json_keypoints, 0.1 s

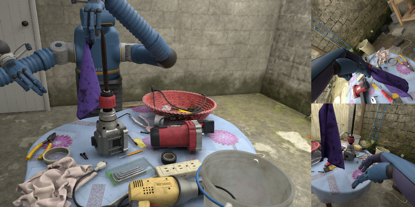R 814 -261 893, 7 59 -80, 96 17 21, 44, tips 15 12 144, 24 71 142, 6 71 142, -9 32 71. L 855 -61 1094, 20 -4 -98, -96 17 -20, 0, tips 14 -34 144, 24 -46 143, 5 -46 143, -9 -36 57. Camera 1753 -85 1203, -88 28 -38, 28 96 4
{"right": {"points": [805.9, -332.4, 989.2, 783.2, -266.8, 886.2, 845.0, -255.7, 899.6], "thumb": [14.8, 12.0, 144.1], "index": [23.9, 71.0, 141.8], "middle": [6.3, 71.4, 142.0], "ring": [-8.7, 31.8, 70.7]}, "left": {"points": [830.4, -55.9, 1211.5, 844.9, -59.2, 1092.0, 864.1, -62.6, 1096.1], "thumb": [14.4, -34.5, 143.5], "index": [24.0, -46.5, 142.9], "middle": [5.5, -46.1, 142.5], "ring": [-8.8, -36.0, 57.4]}}

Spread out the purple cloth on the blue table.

{"right": {"points": [805.7, -332.7, 989.2, 783.0, -267.0, 886.2, 844.9, -255.9, 899.7], "thumb": [14.7, 11.2, 143.8], "ring": [-8.7, 31.8, 70.8]}, "left": {"points": [830.4, -56.1, 1211.6, 844.9, -59.3, 1092.1, 864.1, -62.7, 1096.2], "thumb": [16.8, -56.9, 140.7], "index": [20.8, -35.7, 137.8], "middle": [5.2, -35.5, 136.7], "ring": [-8.8, -36.1, 57.3]}}
